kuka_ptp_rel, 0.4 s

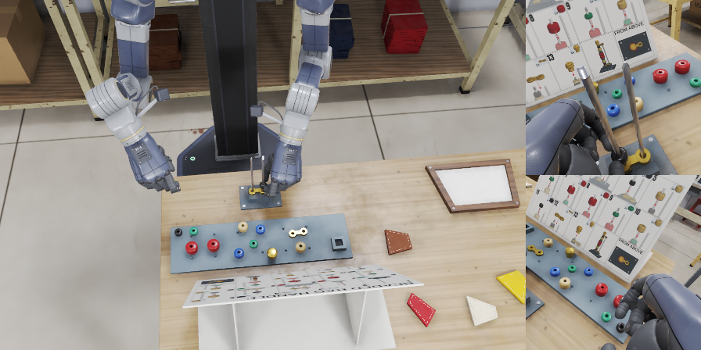R joints 33 21 -27 112 38 -95 1, 456 -153 133, -9 34 -94, 96 26 1, 17, tips 17 24 107, 17 70 108, 6 43 74, -10 40 66, -21 39 59. L joints 53 4 -68 111 12 -71 25, 446 57 51, 0 -39 -92, -100 1 0, 5, tips 18 -32 107, 18 -59 108, 7 -44 65, -10 -42 58, -22 -42 52. Torso joints 561. Base. Camera 1102 -10 1101, -55 5 -83, 9 100 0

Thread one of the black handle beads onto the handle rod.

R: PTP_REL {A1 0.00, A2 0.02, A3 0.01, A4 -0.05, A5 0.02, A6 0.01, A7 -0.02}
R: GRIP(17.3)
L: PTP_REL {A1 0.64, A2 -2.18, A3 0.51, A4 -1.36, A5 -0.67, A6 1.81, A7 -2.31}
L: GRIP(8.1)
L: SET_thumb({thumb_x 0.1, thumb_y 4.2, thumb_z 1.4})
L: SET_index({index_x -0.9, index_y -6.7, index_z 2.6})
